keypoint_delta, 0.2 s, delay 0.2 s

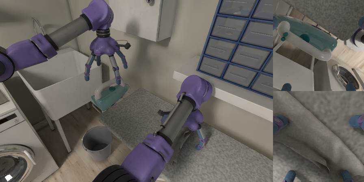R 221 564 398, 1 100 0, 70 0 72, 163, tips 0 -91 179, 91 0 179, 0 91 179, -91 0 179. L -140 373 639, 0 100 0, 59 0 -81, 195, tips 0 110 179, 110 0 179, 0 -110 179, -110 0 179. Camera 1463, 2 61 79, 100 -3 0

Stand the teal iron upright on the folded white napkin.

R491501505486500492511499511t500492500i508500500m500508500r493500500 L500500500
